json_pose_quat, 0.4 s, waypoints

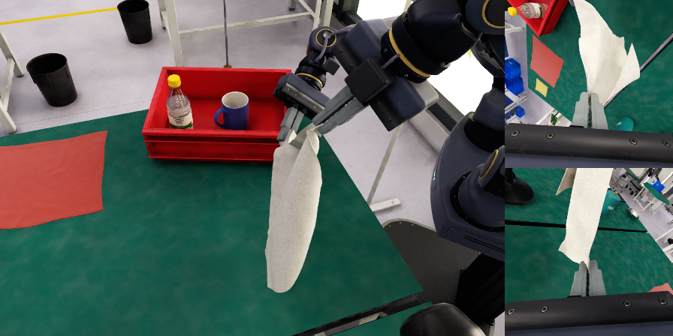R 520 366 245, -2 89 -46, 77 31 56, 2. L 403 541 472, 52 9 -85, -80 39 -45, 2. Camera 323 910 791, 30 -60 -75, -89 -46 1
{"right": {"position": [0.520, 0.366, 0.245], "rotation": [0.229, -0.359, -0.775, -0.467], "gripper": 0.002}, "left": {"position": [0.403, 0.541, 0.472], "rotation": [0.248, -0.540, 0.796, -0.114], "gripper": 0.002}}

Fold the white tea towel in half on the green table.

{"right": {"position": [0.556, 0.367, 0.260], "rotation": [0.102, -0.354, -0.782, -0.503], "gripper": 0.003}, "left": {"position": [0.403, 0.567, 0.436], "rotation": [0.240, -0.628, 0.734, -0.097], "gripper": 0.004}}
